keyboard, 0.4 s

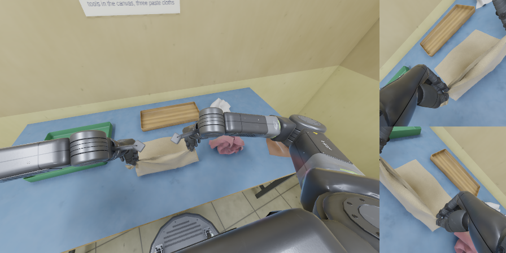R 8 466 302, 4 99 -15, -47 15 87, 0, tips 16 39 126, 21 52 126, 4 48 126, -12 47 122, -28 49 110. L -211 466 239, 5 99 -15, 7 -15 -99, 0, tips 14 -39 125, 22 -50 126, 4 -46 125, -13 -47 122, -28 -49 109. Base. Camera 601, 1 74 67, 100 -1 0

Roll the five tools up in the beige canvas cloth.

R> a1 r3 w5 L> a1 r3 w5 i1
